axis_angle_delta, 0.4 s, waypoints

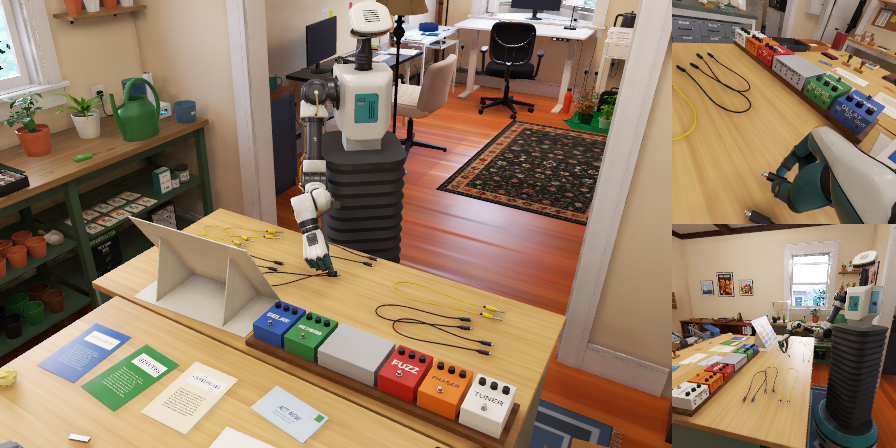R 556 -190 53, 2 37 -93, 100 -10 -2, 0, tips 15 36 124, 16 57 126, 7 45 62, -10 43 56, -22 42 50. Base. Camera 2070 -356 1051, -87 10 -48, 12 99 0

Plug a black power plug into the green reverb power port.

position: -2.4 -3.9 0.0; rotation: 0.02 -0.01 -1.00 3.3; thumb: 0.2 1.0 -0.3; index: 0.1 -0.9 -0.3; middle: 0.0 0.0 0.0; ring: 0.0 0.0 0.0; little: 0.1 0.0 0.0
base: 1.1 1.0 2.6
